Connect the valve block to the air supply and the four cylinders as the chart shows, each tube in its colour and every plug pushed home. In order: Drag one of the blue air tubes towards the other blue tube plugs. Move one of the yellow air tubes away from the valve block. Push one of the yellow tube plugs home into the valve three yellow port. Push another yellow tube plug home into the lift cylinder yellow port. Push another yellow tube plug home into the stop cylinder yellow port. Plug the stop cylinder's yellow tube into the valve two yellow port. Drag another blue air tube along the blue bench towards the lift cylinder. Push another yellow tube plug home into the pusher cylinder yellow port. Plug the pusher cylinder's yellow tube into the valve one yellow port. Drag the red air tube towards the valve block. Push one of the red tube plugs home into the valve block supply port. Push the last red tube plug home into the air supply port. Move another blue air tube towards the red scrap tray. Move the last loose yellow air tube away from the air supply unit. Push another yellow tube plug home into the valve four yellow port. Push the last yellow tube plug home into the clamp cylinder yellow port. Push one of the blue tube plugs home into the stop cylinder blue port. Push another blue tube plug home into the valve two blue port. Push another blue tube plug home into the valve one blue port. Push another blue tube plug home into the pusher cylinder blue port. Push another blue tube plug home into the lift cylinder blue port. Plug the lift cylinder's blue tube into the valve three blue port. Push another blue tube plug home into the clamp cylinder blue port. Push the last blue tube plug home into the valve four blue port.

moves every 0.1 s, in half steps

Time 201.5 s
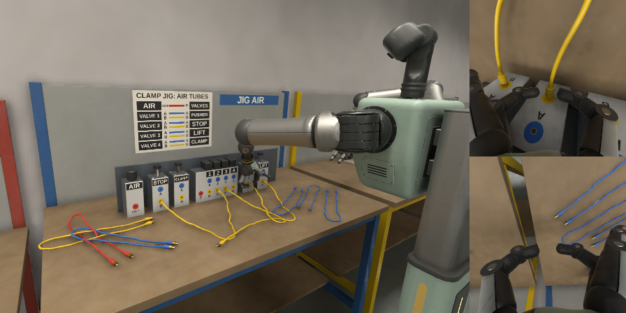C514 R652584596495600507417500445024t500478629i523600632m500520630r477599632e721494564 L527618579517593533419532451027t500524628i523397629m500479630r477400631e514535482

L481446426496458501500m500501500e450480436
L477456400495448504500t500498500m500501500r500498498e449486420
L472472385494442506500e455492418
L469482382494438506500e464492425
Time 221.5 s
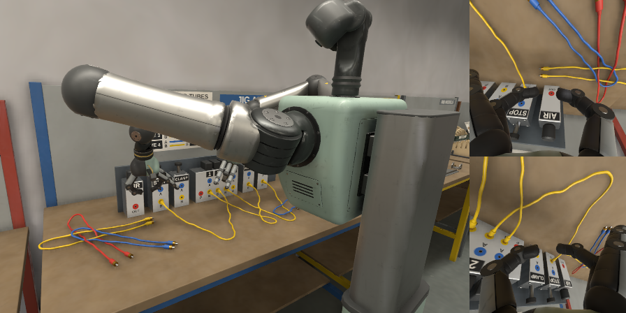C514 R489591515468595493490490401024t500478629i523600632m500520630r477599632e581495534 L423591470494596526413507452024t500522629i523397629m500480631r477398629e431503380

B516566514
B515563513
B515561512
B514556511
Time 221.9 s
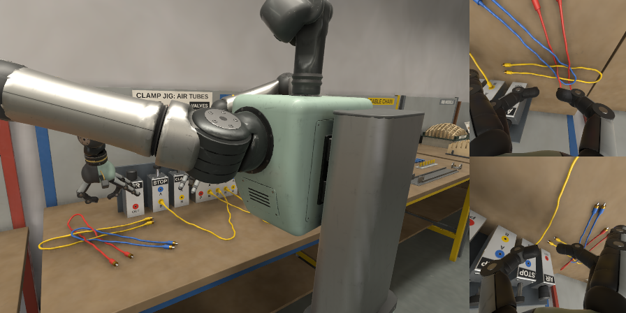C514 R462591501469595492494489401024t500478629i523600632m500520630r477599632e549495521 L398590454493596525415507448024t500522629i523397629m500480631r477398629e406503361

B513552511
B511547510
B510542508
B509536507
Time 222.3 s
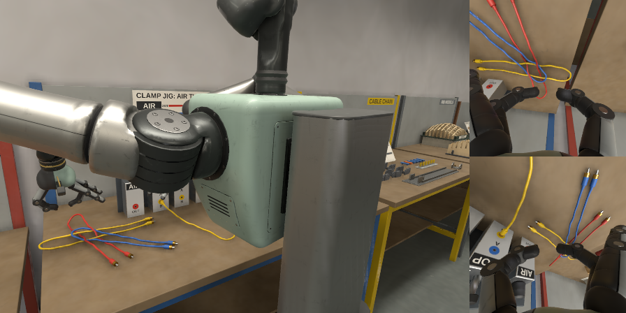C514 R436591486469595491497490401024t500478629i523600632m500520630r477599632e527495511 L374591437492596525416507446024t500522629i523397629m500480631r477398629e388502347

B507529506
B506522505
B504514503
B502508501
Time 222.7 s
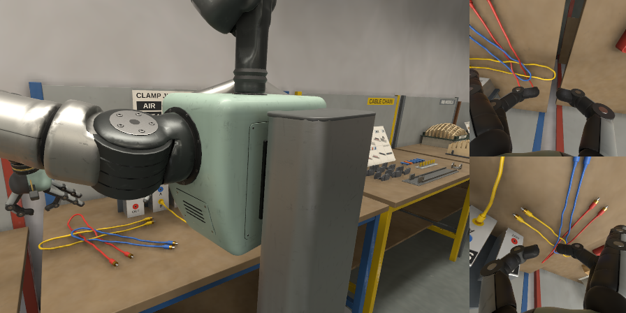C514 R425591479469595491499490401024t500478629i523600632m500520630r477599632e515495506 L364591429492596525417507444024t500522629i523397629m500480631r477398629e379502340

hold
hold
hold
hold
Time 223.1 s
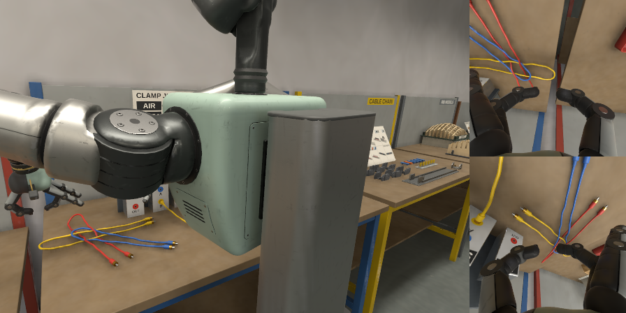C514 R426591479469595490499489401024t500478629i523600632m500520630r477599632e515495506 L364590429491596525417507444024t500522629i523397629m500480631r477398629e378502339

R497500497t500499500 L499500503
R484508495500496500500t500498500m500502500 L498504520500502500500
R467516489501490502500 L494508542501504502500
R444530482499484503500t500498500 L489514571503508501500
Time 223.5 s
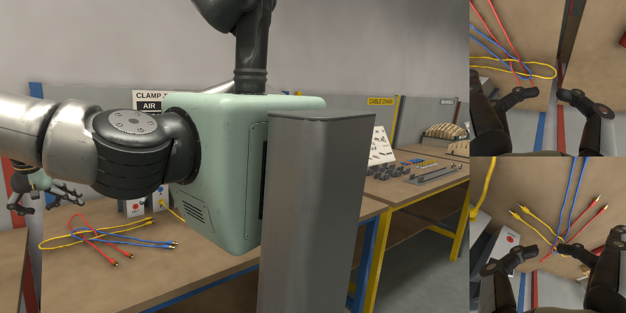C514 R421593478469594490502490401027t500477629i523600632m500521631r477599632e511496504 L363591434492596525416507446024t500522629i523397629m500480631r477398629e378503344

R428538477499480503500 L485520591503510501500
R419542475499480503500 L480524603503510503500
R421538475497480503500 L479522607505510503500e513514607
R434532477499482503500 L482522602505510503500e520518609
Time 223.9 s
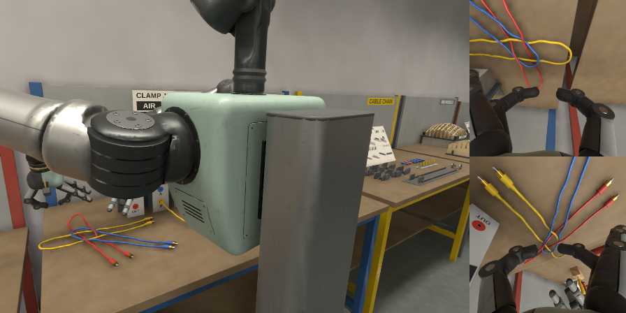C514 R404602473470594483517488402028t500476629i523600632m500522631r477599632e495504497 L358597455493596528412508452024t500522629i523397629m500480631r477398629e379505365

R445526480499484504500 L485520597503510503500e525526605
R462520485499490504500 L488516581503508503500e526528590
R474512491501494502500 L490512568505508503500e528522575
R488504495501496502500 L493510550e526518561
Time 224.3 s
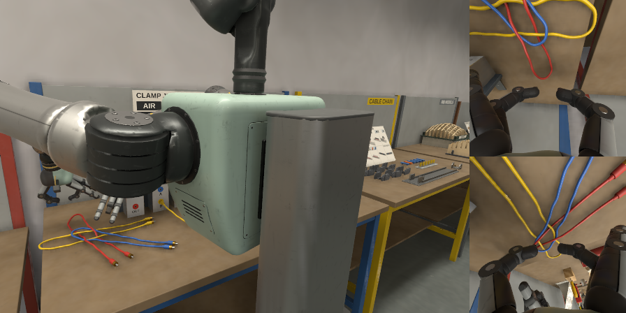C514 R394607470471593480526488404029t500476629i523600632m500522631r477599632e486509490 L354601474494595530409507459024t500522629i523397629m500480631r477398629e384510384

L494506535503504501500e521518548
L499502517501502502500e513512529
Le506508513
hold
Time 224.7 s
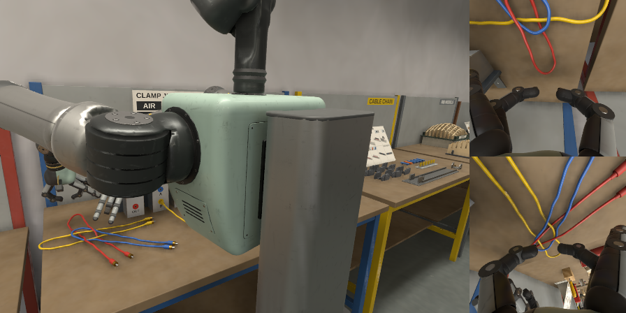C514 R393607469470593480527488404029t500476629i523600632m500522631r477599632e486510490 L353603479494595531409507460024t500522629i523397629m500480631r477398629e387511389

hold
R502498499
hold
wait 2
R504498501
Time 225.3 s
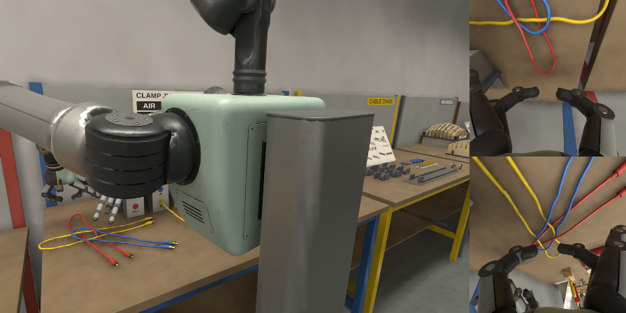C514 R393607469470593480527488404029t500476629i523600632m500522631r477599632e486510490 L353603479494595531409507460024t500522629i523397629m500480631r477398629e387511389

hold
hold
hold
R497510503499498498500t500497500m500503500 L499512503500502500500
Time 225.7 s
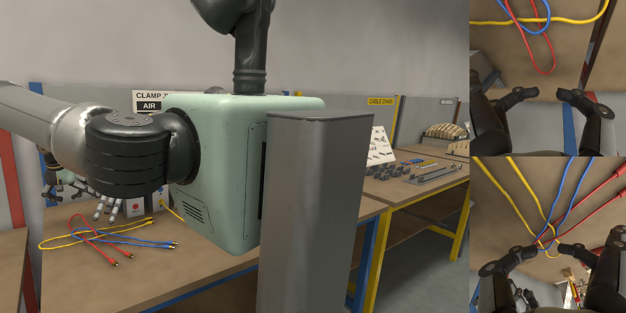C514 R393607470470593480527488404029t500476629i523600632m500522631r477599632e486510490 L353603479494595531408507460024t500522629i523397629m500480631r477398629e387511389

R490524507501494496500t500496500m500504500 L494528506502504499500
R484536509501492496500 L491544511501506497500
R484540509501494496500 L488552514501506497500
R488538508501494497500 L488560516502508499500
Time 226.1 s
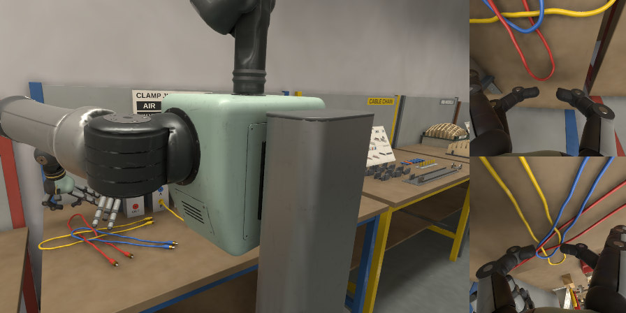C514 R390616472475594479531487406036t500473628i523600632m500526631r477599632e480515485 L350613482497595532407509465024t500522629i523397629m500480631r477398629e389518394

R495534504 L490560514502508499500
R500526500 L494554508
R503520501500500500500 L499548504500502500500
R504510501 L501540502
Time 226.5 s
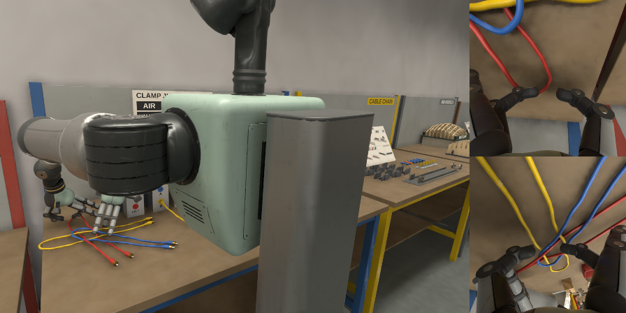C514 R389622472475594478533487406036t500472629i523600632m500526631r477599632e478520482 L349625485499595532406510468024t500522629i523397629m500480631r477398629e394530402

R504502499 L503532497
L505524496501500502500
L503516497
hold
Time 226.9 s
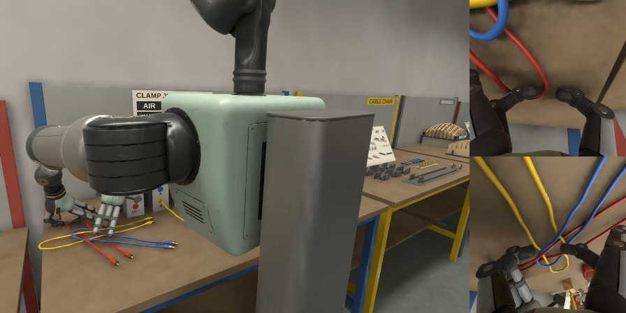C514 R389622472475594479532487406036t500472629i523600632m500526631r477599632e478521482 L348630485499595532406509468023t500521628i523397629m500480631r477398629e397535404

L505504496
hold
hold
Lt500502502
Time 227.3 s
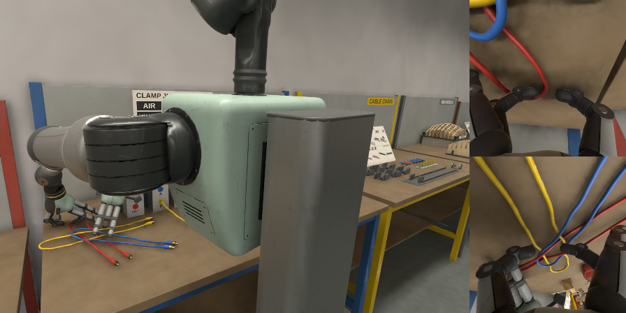C514 R389622472475594479532487406036t500472629i523600632m500526631r477599632e478521482 L348630485498595532406509468023t500520628i523397629m500480631r477398629e397535404

hold
Lt500503503
hold
Lt500502503m500501500
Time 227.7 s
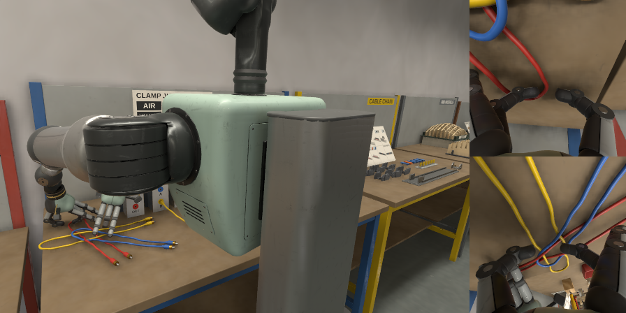C514 R389622472475594479532487406036t500472629i523600632m500526631r477599632e478521482 L348630485498595532406509468023t500520628i523397629m500480631r477398629e397535404

R502504499 Lt500498502m500505500
R502510499 Lt500497501
R502512499 Lt500496501m500505500
R502510499 Lm500505500
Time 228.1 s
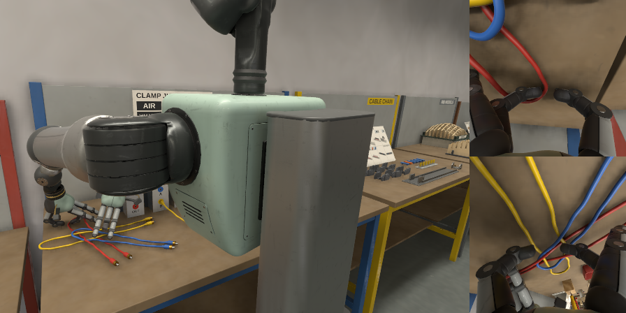C514 R389624472475594479532487406036t500472629i523600632m500526631r477599632e477522482 L348630484498595532406509468015t500518628i523397629m500485631r477398629e397535404

R504510499 Lm500505500
R504512499501500502500 Lt500498501m500505500
R502512499 Lt500497501m500506500
R503510501 Lt500497501m500506500
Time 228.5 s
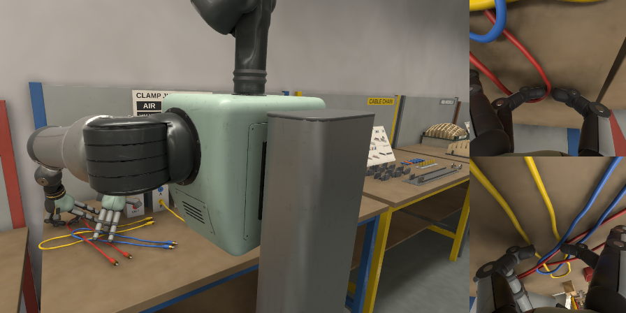C514 R389627472475594479532488406036t500472629i523600632m500526631r477599632e477524482 L348630485498595532406509468007t500515628i523397629m500490631r477398629e397535404

R502508499 Lt500497501m500506500
R504508499 Lt500497501m500506500
Lt500496500m500506499
Lm500507499
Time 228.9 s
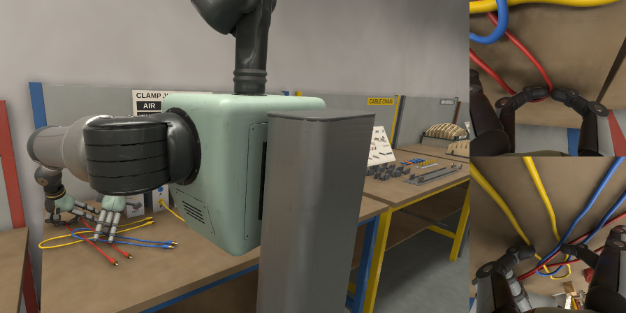C514 R389627472474594479533488406036t500472628i523600632m500526630r477599632e477525481 L348630485498595532406509468002t500513629i523397629m500493632r477398629e397535404

Rt500500501 Lt500498499m500505497
Lt500491494i500504504m500517488r500504503
Lt500483489i500506505m500526478r500506505
Lt500480486i500506505m500530472r500506505
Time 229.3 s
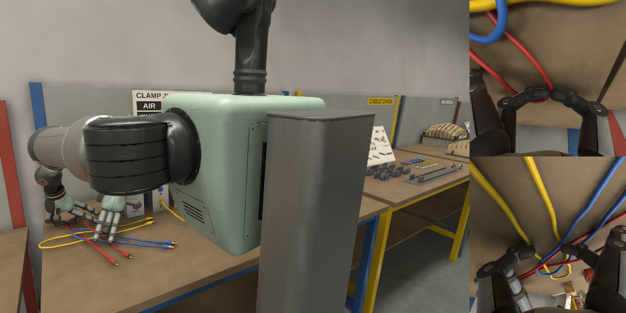C514 R389628472474594479533488406036t500473628i523600632m500526630r477599632e477525481 L348630485498595532406509468000t500512628i523400631m500496630r477400631e397536404

Lt500481487i500506505m500528475r500506505
Li500506505r500506505
R504504499m500500501 Li500507505m500529474r500507505
Rt500500501 Lr500507504
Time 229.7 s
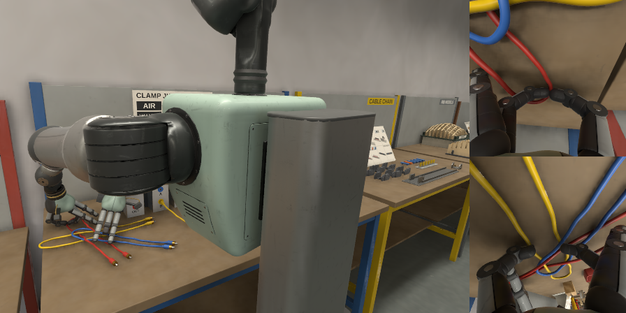C514 R389627472474594479532488406036t500473629i523600632m500526630r477599632e477525481 L348630485499595532406510468000t500511628i523405636m500495631r477408638e397536405

Lt500481487i500506504m500530473r500507504
Li500507504r500507504
Lr500507504
R504506499 Lt500481486i500507504r500507504
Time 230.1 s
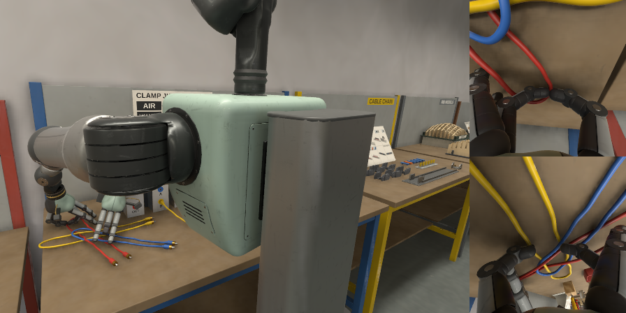C514 R389627472474594479533488406036t500473629i523600632m500526631r477599632e477525481 L348630485499595532406510468000t500511628i523407637m500495632r477417643e397536405

R504508499t500499501 Li500507504m500530472r500506503
Rm500499500
R504510499 Lr500503501
Li500507504
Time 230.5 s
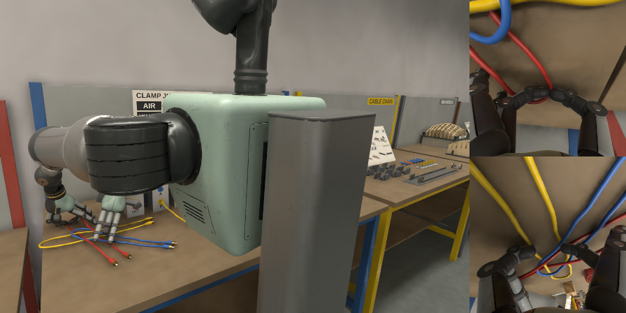C514 R389628472474594479533488406036t500473628i523600632m500527630r477599632e477525481 L349630485499595533406510468000t500511628i523408637m500495632r477422645e397536405

hold
Rt500498502m500499501
hold
hold
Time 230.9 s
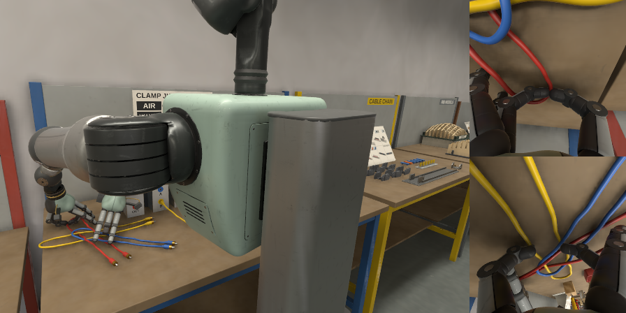C514 R389628472474594479533488406036t500473628i523600632m500527631r477599632e477525481 L349630485499595533406510468000t500511628i523408637m500495632r477422645e397536405

Rm500498501 Li500507504
L503498497
L503486497
Rt500498503 L501468497501500502500
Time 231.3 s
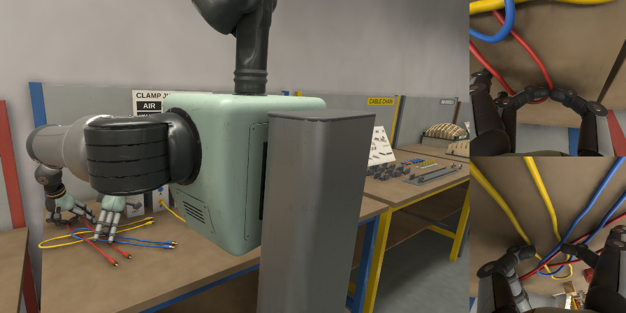C514 R389628472474594479533488406036t500473628i523600632m500526631r477599632e477525481 L349628484499595532406510468000t500511628i523413640m500495632r477422645e397535404

R505510496t500497503 L500448500503500501500i500505503m500530473
L497434503506500500500t500484489i500505503m500526478r500502501
L494424506509498501500t500487492i500505503m500522483r500503501
R504510499 L492422509511498501500t500485490i500505503m500525480r500502501
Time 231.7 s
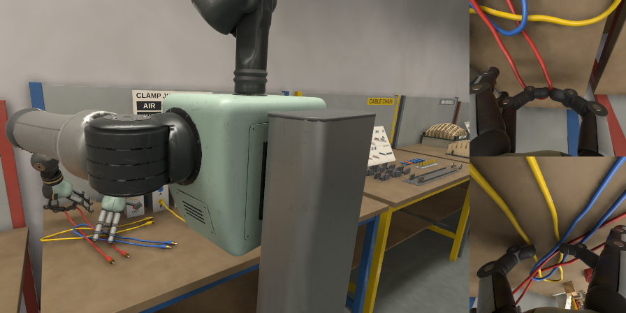C514 R389628472474594479532488406034t500473629i523600632m500524631r477599632e477525481 L347614486498593537406511468000t500512629i523418643m500495632r477424646e392525398

L491422511510498499500t500483489i500505502m500527477r500499500
Rm500501500 L490420509510498499500t500481487i500504502m500529473
Rm500502501 L492422509510498499500t500480486m500531471
Rm500503501 L492422509511498501500t500480485
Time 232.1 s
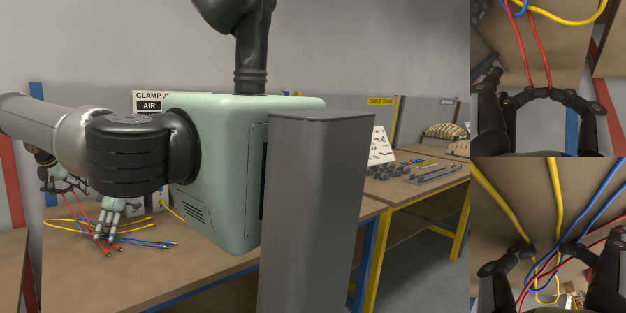C514 R389628472474594479532488406033t500473629i523600632m500524630r477599632e477525481 L345597488498590544406514468000t500511629i523423645m500495632r477422645e388517393

Rt500496503 L494422508511498501500t500482487m500529474r500501500
Rm500503501 L495420506510496499500t500484489i500501501m500527478e498462488
Ri500502498m500503501 L499422504510496497500t500482487m500529474
Ri500503498m500503501 L501420502508498499500t500481485m500531471
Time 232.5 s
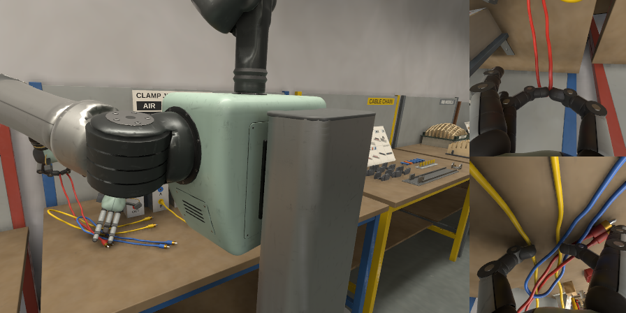C514 R389628472474594479532488406034t500473629i523599632m500525630r477599632e477525481 L344580490497586551407517466000t500511629i523423646m500495632r477424646e387508388

Ri500504496m500503501 L503424501506498500500t500480485i500499500m500531470r500499500
Ri500504496 L504422499506498498500
Rt500495502i500502498 L508422498506498498500
Rt500495503m500502501 L511422494506496498500
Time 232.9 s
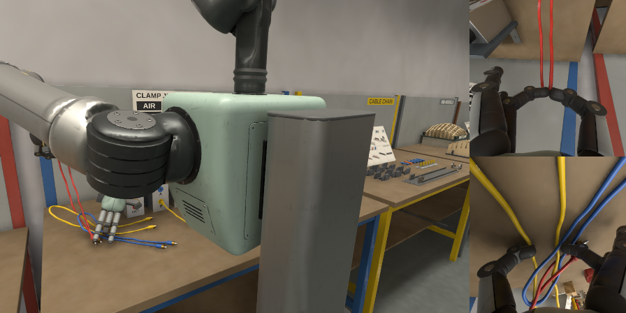C514 R389628472474594480532489406036t500473628i523603629m500527630r477599632e477525481 L344563490497584555408519466000t500511629i523422646m500495632r477422645e387501384

L511420494506496498500i500500499
Rt500495503 L510422493503498497500
L513424496503498497500
Rt500495503 L513422496504498499500
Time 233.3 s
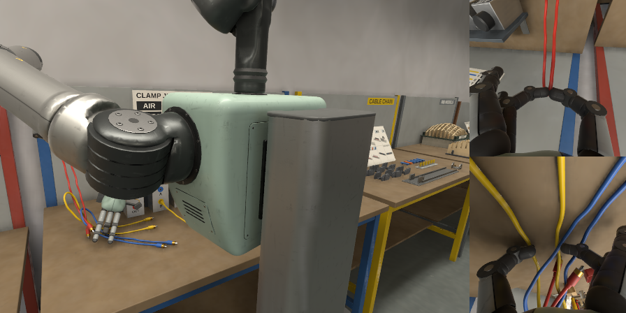C514 R389628472474594480532488406037t500473628i523603629m500527631r477599632e477525481 L346547488497582557409522464000t500511629i523422645m500495632r477422646e388493381

L513422494504498499500
Rm500501501 L513420494504496499500e516464499
Rt500494504m500500501 L511422494503496497500e521464500
Rm500498500 L513424494503498497500
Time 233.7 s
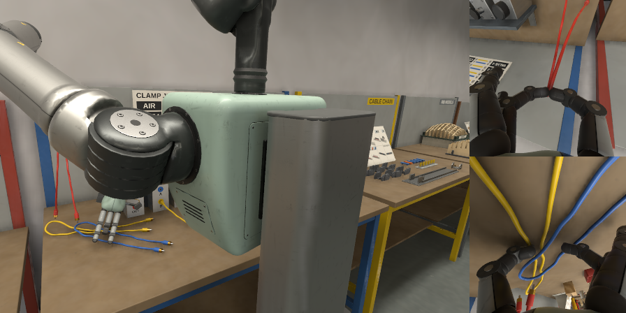C514 R389628472474594480532489406038t500472628i523603629m500528632r477599632e477525481 L348530487497580560410524463000t500511629i523422645m500495632r477422646e391485379

Rm500498499 L511428494504498499500
L511432494504498499500
L509442495504498499500
L510452497
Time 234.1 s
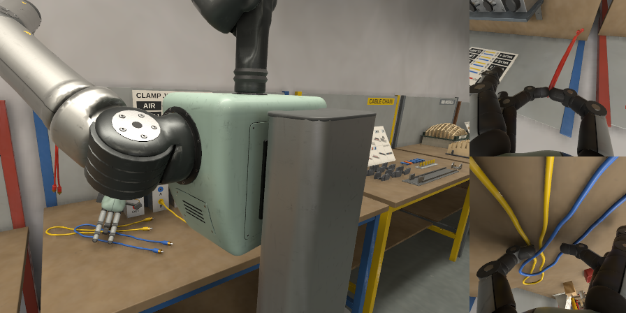C514 R389628472474594480532489406036t500472629i523603629m500526631r477599632e477525481 L350516486496578562411526462000t500511629i523422645m500495632r477422646e394479379

L508460498502498499500
L506474498
R504510499t500495504 L504486499
hold
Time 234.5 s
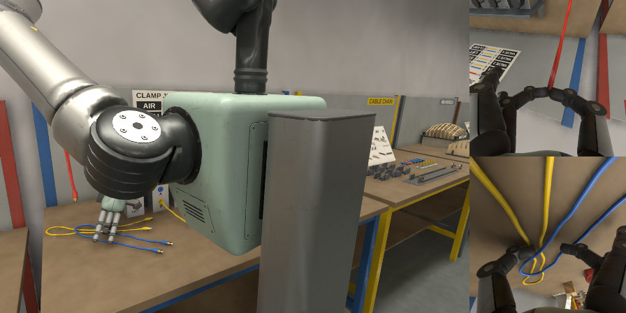C514 R389628472474594480532489406036t500472629i523603629m500526631r477599632e477525481 L350511486496578562412526462000t500511629i523422645m500495632r477422646e397476381

hold
hold
hold
L502502499
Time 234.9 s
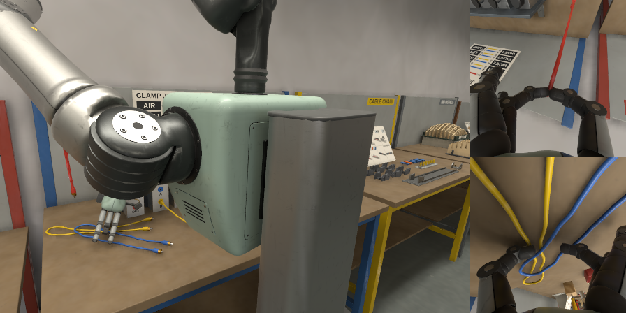C514 R389628472474594480532489406036t500472629i523603629m500526631r477600632e477525481 L350511486496578562412526462000t500511629i523422645m500495632r477422646e397476381

hold
L502502499
hold
hold
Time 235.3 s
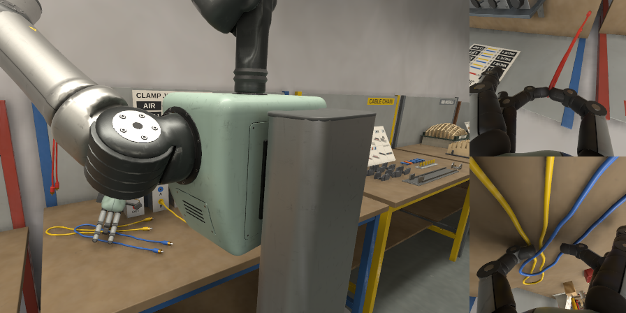C514 R389628472474594480532489406036t500472629i523603629m500526631r477600632e477525481 L350511486496578562412526462000t500511629i523422645m500495632r477422646e396477380

hold
hold
hold
hold
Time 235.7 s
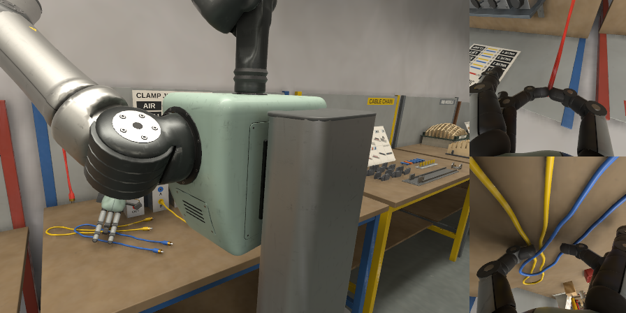C514 R389628472474594480532489406036t500472629i523603629m500526631r477600632e477525481 L350511486496578562412526462000t500511629i523422645m500495632r477422646e396477380

hold
hold
hold
hold
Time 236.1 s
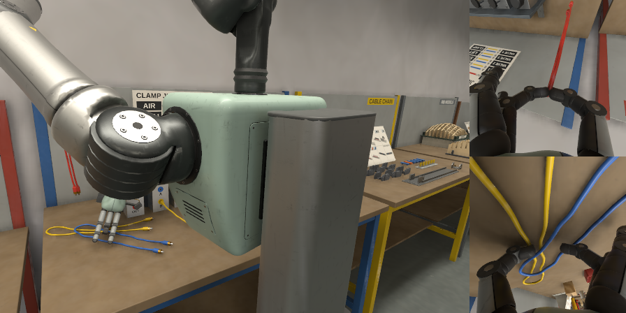C514 R389628472474594480532489406036t500472629i523603629m500526631r477600632e477525481 L350511486496578562412526462000t500511629i523422645m500495632r477422646e396477380

hold
hold
hold
hold
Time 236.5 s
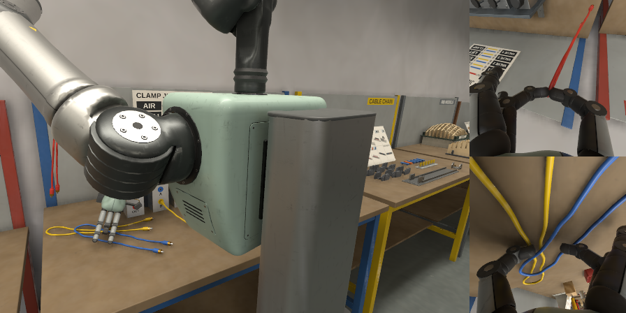C514 R389628472474594480532489406036t500472629i523603629m500526631r477600632e477525481 L350511486496578562412526462000t500511629i523422645m500495632r477422646e396477380

hold
hold
hold
hold
